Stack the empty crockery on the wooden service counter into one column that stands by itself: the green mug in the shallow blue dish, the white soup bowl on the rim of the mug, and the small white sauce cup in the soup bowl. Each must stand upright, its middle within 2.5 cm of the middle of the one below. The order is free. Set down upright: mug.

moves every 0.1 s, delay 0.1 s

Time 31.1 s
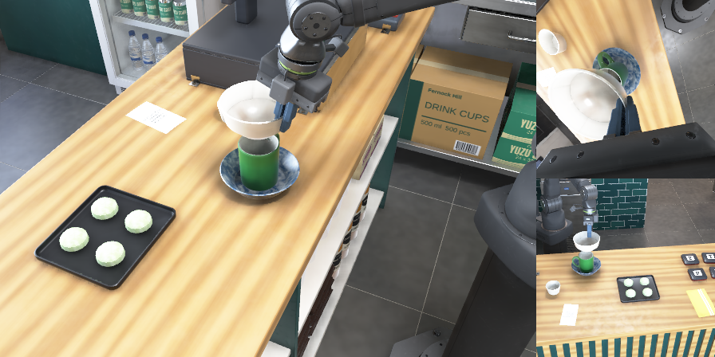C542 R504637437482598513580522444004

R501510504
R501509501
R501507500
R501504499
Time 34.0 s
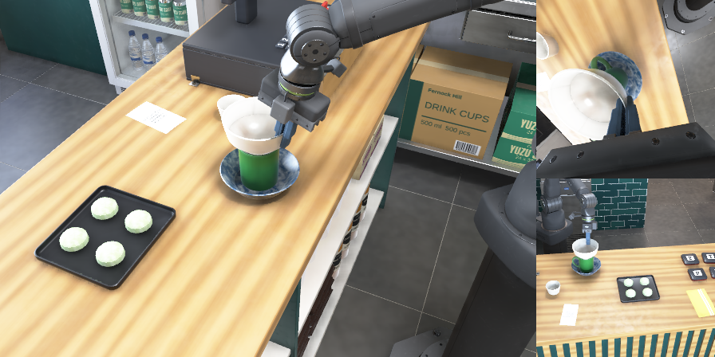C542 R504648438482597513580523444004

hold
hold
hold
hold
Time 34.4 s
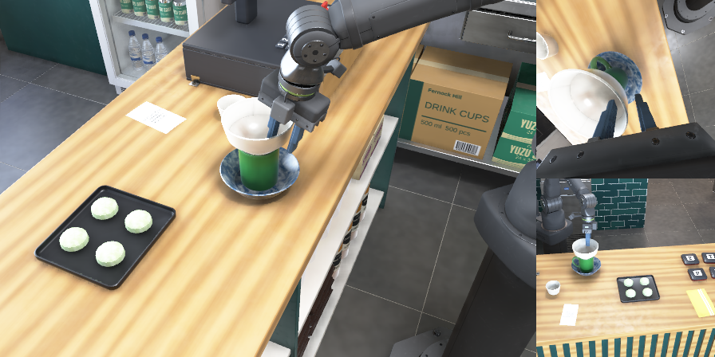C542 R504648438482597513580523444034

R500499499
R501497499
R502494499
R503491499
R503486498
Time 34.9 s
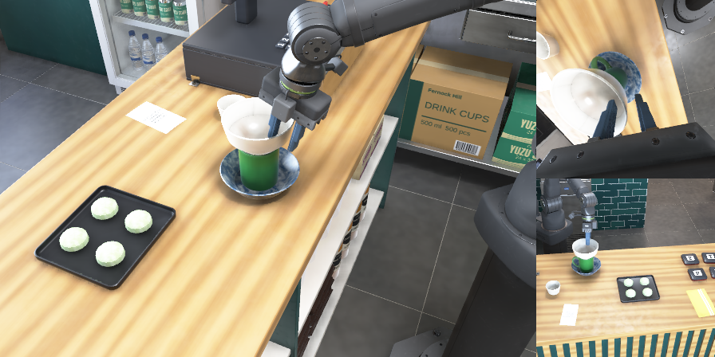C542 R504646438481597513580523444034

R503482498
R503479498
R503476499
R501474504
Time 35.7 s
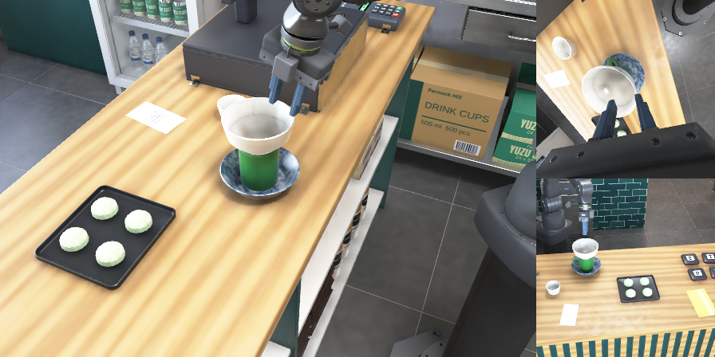C542 R504630443482598512580522444034

R487500535498500497516
R487503535498500497500
R487503534498500497509
R485502534498500497500
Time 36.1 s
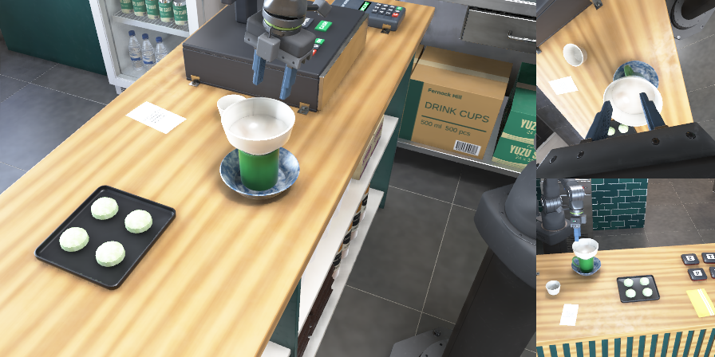C542 R499630457486599509581516443058

R483501535498500497508
R483501534498500496500
R483501534498500496509
R484501532498500497500
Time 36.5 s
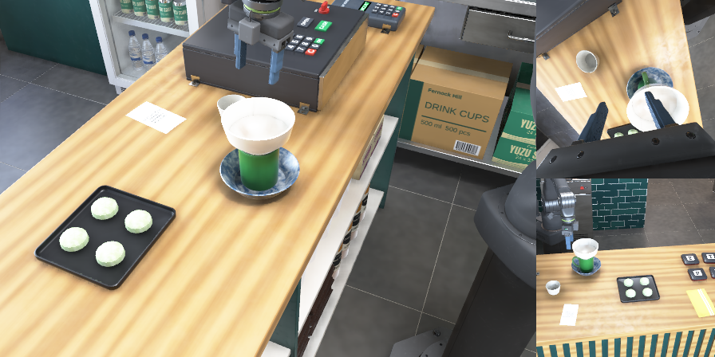C542 R492630471492600506581510443075

R485501531498500497509
R485501533498500497500
R486500534498500497509
R486502535498500497500
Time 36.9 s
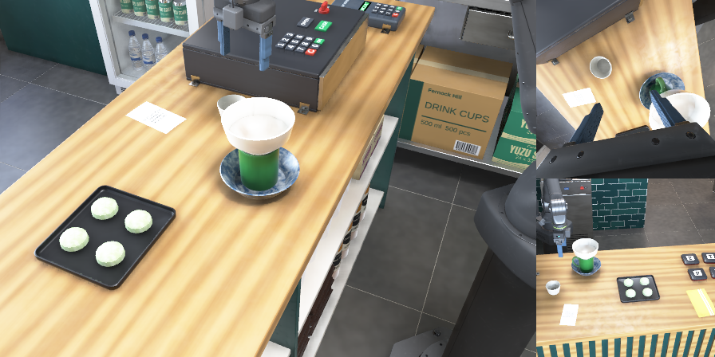C542 R486631484496600502582504443093

R485505534498500497507
R484509533
R485514532
R489523523
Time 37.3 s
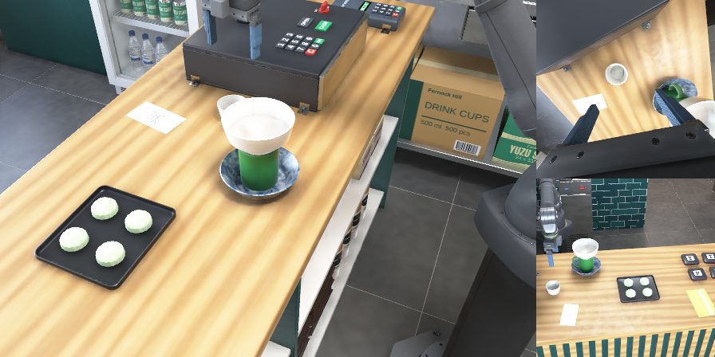C542 R479633498500600500582500443101

R495531513
R498535505
R500536503
R501531500
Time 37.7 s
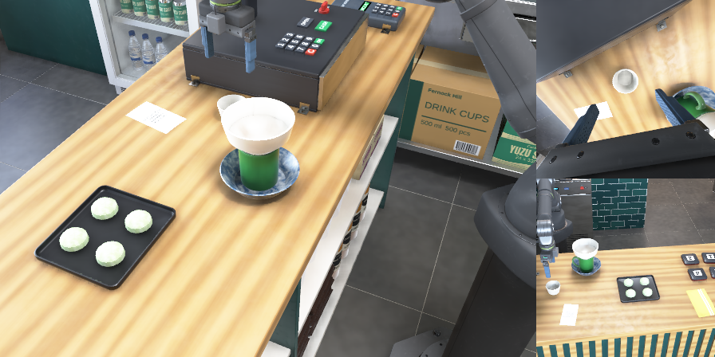C542 R477646504500600500582500443101

R501528500
R500522499
R500520500
R500515500
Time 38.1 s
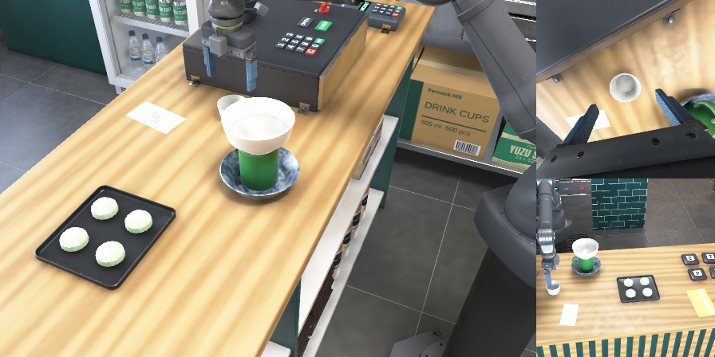C542 R477657504500600500582500443101

R500512501
R499509500
R500506500
R500503500
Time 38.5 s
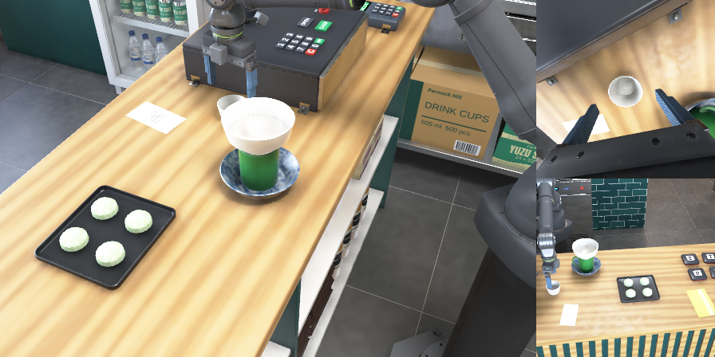C542 R477661504500600500582500443101

hold
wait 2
R500505500
R500510500
R499516500
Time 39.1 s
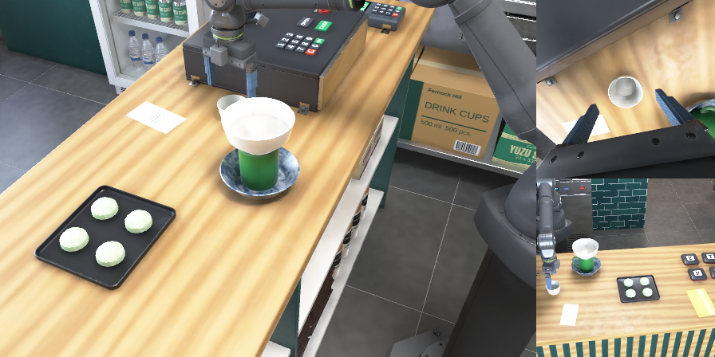C542 R477662504500600500582500443101

R498518500
R498521500
R500520501
R501517501
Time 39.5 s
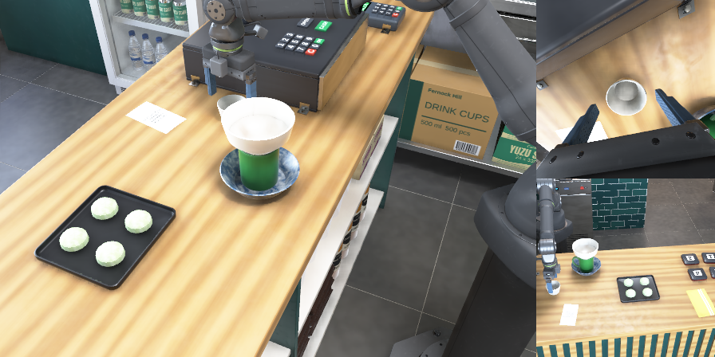C542 R477670504500600500582500443101

R501513501
R500507500
hold
hold
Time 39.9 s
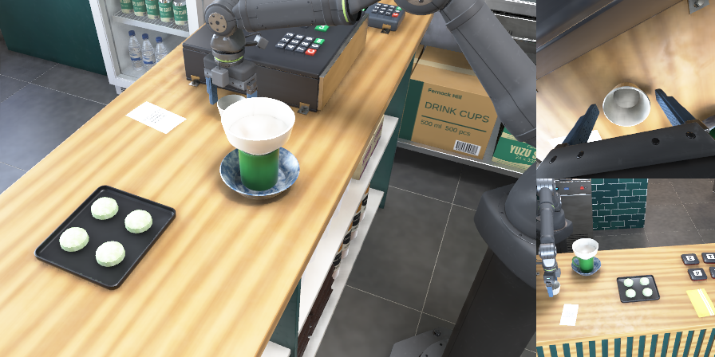C542 R477675504500600500582500443101

hold
R500499500500500500497
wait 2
R500500500500500500497
hold
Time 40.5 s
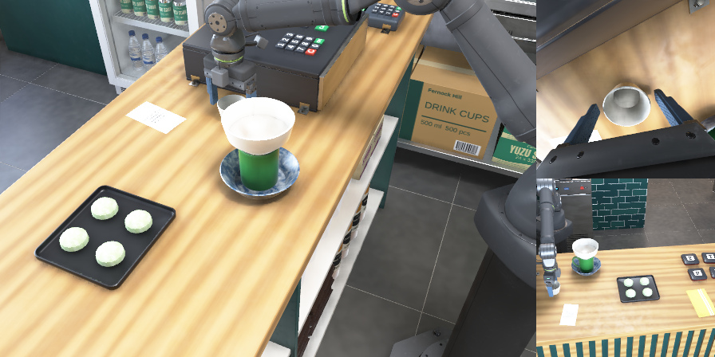C542 R477675504500600500582500443098

R500500500500500500497
hold
R500500500500500500497
hold
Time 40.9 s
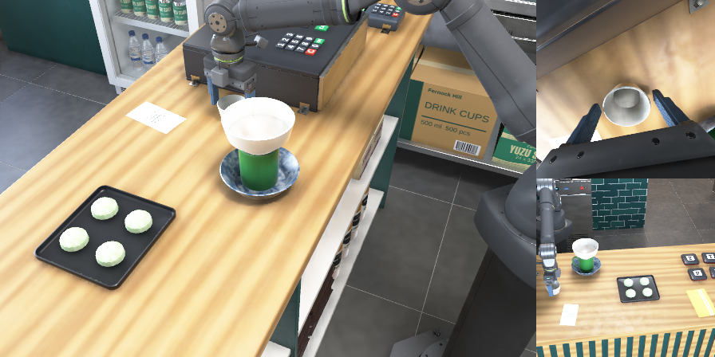C542 R477675504500600500582500443092

R500500500500500500497
hold
R500500500500500500497
hold
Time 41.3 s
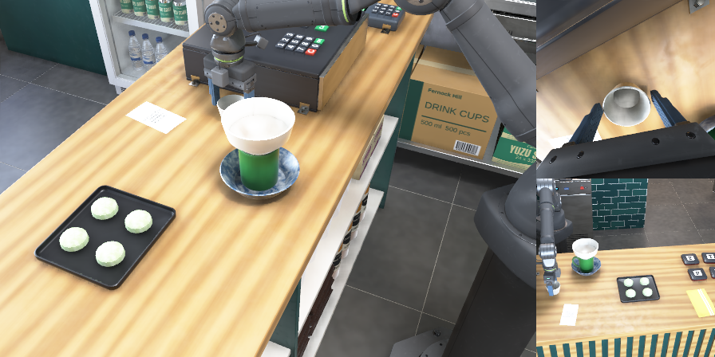C542 R477675504500600500582500443086

R500500500500500500497
hold
R500500500500500500497
hold
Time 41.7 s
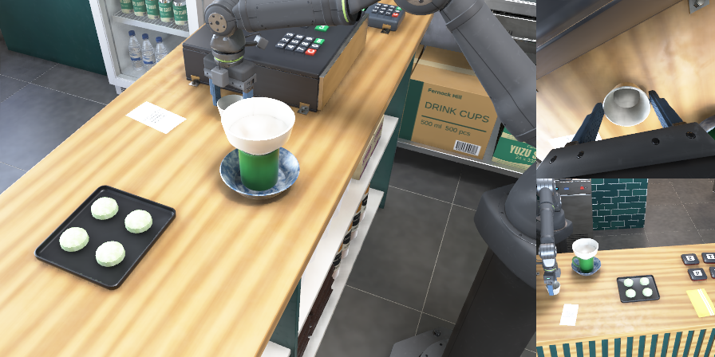C542 R477675504500600500582500443080

R500500500500500500497
hold
R500500500500500500497
hold
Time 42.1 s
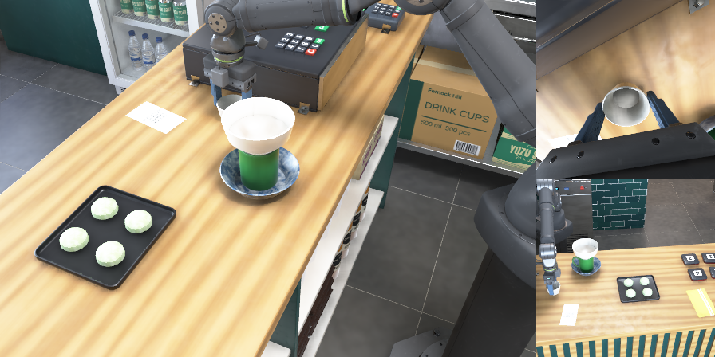C542 R477675504500600500582500443074

R500500500500500500497
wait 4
R500499501
R500497501
R500493501
R500490500
